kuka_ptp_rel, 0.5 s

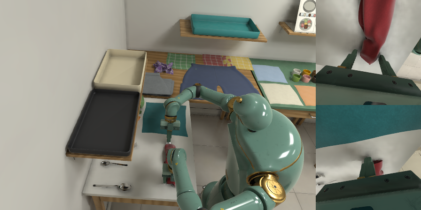R joints 81 53 -62 116 -113 91 120, 499 -148 20, 0 50 -87, -100 -1 0, 0. L joints 119 32 -103 115 124 -96 21, 479 107 21, 0 0 -100, -100 0 0, 64. Torso joints 155. Base. Camera 578 648 1028, 0 -74 -68, -100 -5 5

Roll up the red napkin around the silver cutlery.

R: PTP_REL {A1 0.37, A2 -2.87, A3 -0.61, A4 0.49, A5 -1.93, A6 0.07, A7 3.20}
L: PTP_REL {A1 -0.63, A2 0.08, A3 -0.18, A4 0.02, A5 -0.85, A6 0.33, A7 -0.10}
